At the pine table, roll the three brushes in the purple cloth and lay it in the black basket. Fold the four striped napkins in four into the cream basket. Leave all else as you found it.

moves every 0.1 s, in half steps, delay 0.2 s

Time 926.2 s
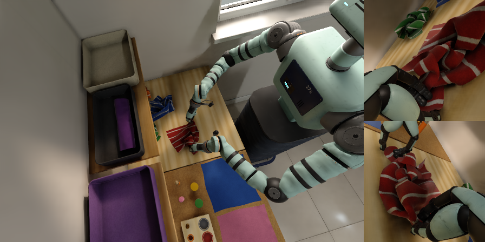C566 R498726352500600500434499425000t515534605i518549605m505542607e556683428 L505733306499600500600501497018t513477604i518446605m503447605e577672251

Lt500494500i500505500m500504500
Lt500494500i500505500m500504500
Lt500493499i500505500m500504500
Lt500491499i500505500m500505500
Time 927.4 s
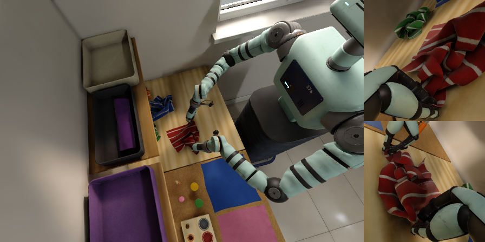C566 R498726352499600500434499425000t515534605i518549605m505542607e556683428 L505732306500600500600500497000t512470606i518460605m503460606e577672251

Lt502481494i499509497
L501502498t502481494i499509496
R500496500 L503496499500504500500
R501494503 L503490499500506500500t501480494
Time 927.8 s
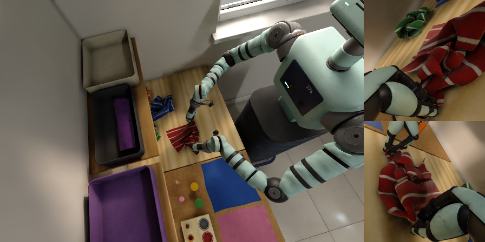C566 R498726352500600500434499425000t515534605i518549605m505542607e556683428 L505732306500600500600500497000t513468606i518460605m504462606e577672251

L504486499499506502500
L506484500499506502500
R504494501 L506484502500506500500
R502494501 L502484501500504500500
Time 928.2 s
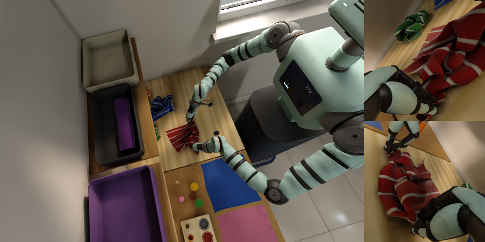C566 R498725352500600500434499425000t515534605i518549605m505542607e556683428 L505731306500600500600500493000t513467606i519459605m504462606e577671249

R499494502 L502484501500506500500
R501486503 L506476500500510500500
R503474503 L510464501500514500500
R504468506 L511458499500516500500
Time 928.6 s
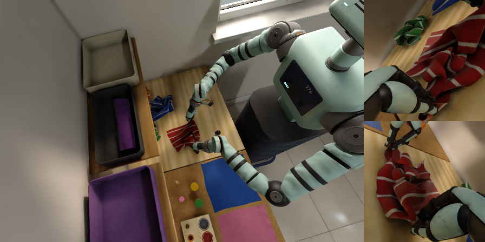C566 R498724352500600500434499425000t515534605i518549605m505542607e556683428 L506728306500600500599500488000t514467606i519458605m504462606e576670248

R504468506 L513458500500516500500
R503468503 L512458502500516500500
R503466505 L510458501501516498500
R504466506 L508458501501518498500e492464480
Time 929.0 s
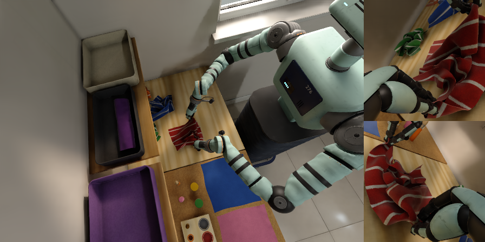C566 R498718353499600500434499425000t515534605i518549605m505542607e555681430 L508719306499600500597501476000t514466606i519458605m504462606e576665243

R505466504 L508458501500518500500e492464480
R505460504 L511452499500514500500
R507448504 L512446502501508498500
R511440504 L512442502500506500500
